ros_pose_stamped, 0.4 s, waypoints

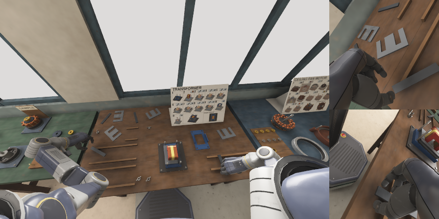R 208 -378 821, 0 0 -100, 2 100 0, 17, tips 15 24 125, 15 70 125, 6 43 74, -10 40 66, -22 39 59. L 439 438 870, 0 0 -100, -85 52 0, 18, tips 15 -24 124, 15 -70 126, 6 -43 74, -10 -40 66, -21 -40 59. Base. Camera 109 -8 1541, 65 -7 -76, -10 -99 0
right_pose: {position: {x: 0.2081, y: -0.3780, z: 0.8209}, orientation: {x: 0.008, y: 1.000, z: -0.001, w: 0.000}}
right_gripper: {position: 0.0173}
right_thumb: {thumb_x: 0.0148, thumb_y: 0.0243, thumb_z: 0.1247}
right_index: {index_x: 0.0152, index_y: 0.0698, index_z: 0.1254}
right_middle: {middle_x: 0.0065, middle_y: 0.0433, middle_z: 0.0739}
right_ring: {ring_x: -0.0098, ring_y: 0.0400, ring_z: 0.0660}
right_little: {little_x: -0.0216, little_y: 0.0389, little_z: 0.0592}
left_pose: {position: {x: 0.4386, y: 0.4375, z: 0.8700}, orientation: {x: -0.490, y: 0.871, z: -0.001, w: 0.000}}
left_gripper: {position: 0.0179}
left_thumb: {thumb_x: 0.0148, thumb_y: -0.0238, thumb_z: 0.1244}
left_index: {index_x: 0.0148, index_y: -0.0701, index_z: 0.1258}
left_middle: {middle_x: 0.0064, middle_y: -0.0433, middle_z: 0.0742}
left_ring: {ring_x: -0.0096, ring_y: -0.0402, ring_z: 0.0659}
left_little: {little_x: -0.0208, little_y: -0.0395, little_z: 0.0592}
base: {forward: 0.0000, left: 0.0000, turn_left: 0.000}

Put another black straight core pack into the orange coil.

right_pose: {position: {x: 0.2080, y: -0.3782, z: 0.8213}, orientation: {x: 0.008, y: 1.000, z: -0.001, w: 0.000}}
right_gripper: {position: 0.0086}
right_thumb: {thumb_x: 0.0148, thumb_y: 0.0303, thumb_z: 0.1247}
right_index: {index_x: 0.0152, index_y: 0.0648, index_z: 0.1254}
right_middle: {middle_x: 0.0064, middle_y: 0.0434, middle_z: 0.0738}
right_ring: {ring_x: -0.0099, ring_y: 0.0404, ring_z: 0.0658}
right_little: {little_x: -0.0215, little_y: 0.0388, little_z: 0.0592}
left_pose: {position: {x: 0.4385, y: 0.4376, z: 0.8700}, orientation: {x: -0.490, y: 0.871, z: -0.001, w: 0.000}}
left_gripper: {position: 0.0176}
left_thumb: {thumb_x: 0.0145, thumb_y: -0.0240, thumb_z: 0.1248}
left_index: {index_x: 0.0146, index_y: -0.0700, index_z: 0.1258}
left_middle: {middle_x: 0.0061, middle_y: -0.0434, middle_z: 0.0738}
left_ring: {ring_x: -0.0097, ring_y: -0.0399, ring_z: 0.0654}
left_little: {little_x: -0.0214, little_y: -0.0395, little_z: 0.0595}
base: {forward: 0.0001, left: 0.0000, turn_left: 0.000}
